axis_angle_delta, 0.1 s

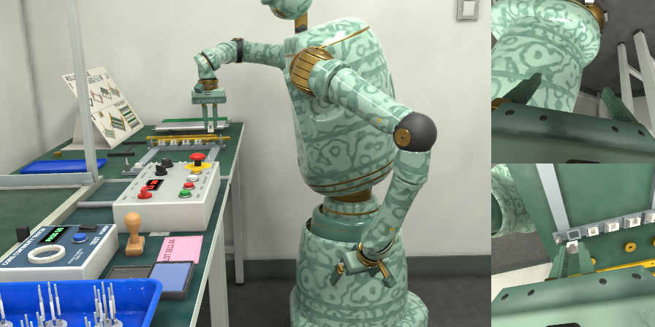R 453 -161 846, 0 0 -100, 100 -1 0, 19. L 28 258 485, 23 -59 -77, 93 37 -1, 110. Base. Camera 214 1593 1165, 7 -96 -25, -100 -6 -4

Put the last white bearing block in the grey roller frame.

right position: 0.1 0.2 -0.1; gripper: 1.0
left position: 0.0 0.0 0.0
base: 0.0 0.0 0.0
